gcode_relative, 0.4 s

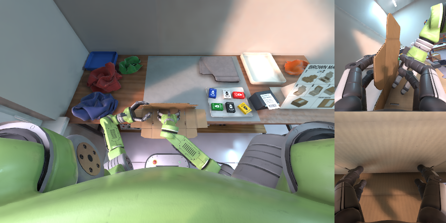R 424 -10 28, 71 0 -70, 0 100 0, 121, tips 18 -68 147, 18 69 146, -18 68 147, -18 -68 147. L 400 112 140, 25 -95 20, -88 -31 -35, 40, tips 18 28 147, 18 -28 146, -18 -28 146, -18 28 147. Base. Head 0 64. Camera 92 0 738, 44 0 -90, 0 -100 0

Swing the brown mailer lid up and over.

T1 G91 G1 X0.0 Y0.0 Z0.0 A0.0 B0.0 C0.0 S106.2
T2 G91 G1 X11.4 Y-0.2 Z6.0 A0.0 B4.9 C0.3 S39.7
T2 M100 (middle) 0.0 -1.0 0.1
